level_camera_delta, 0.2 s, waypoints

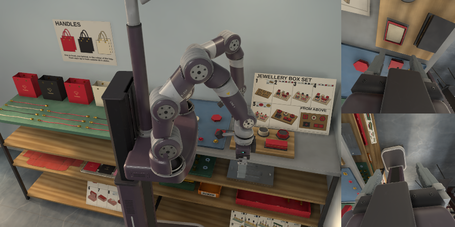R 220 871 893, 0 100 0, -15 0 -99, 94. L 292 1045 1387, 0 100 -1, -18 -1 -98, 68. Base. Camera 1122, -3 57 82, 100 6 0

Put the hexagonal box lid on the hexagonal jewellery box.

R500500500500500500500 L479501541501494500500
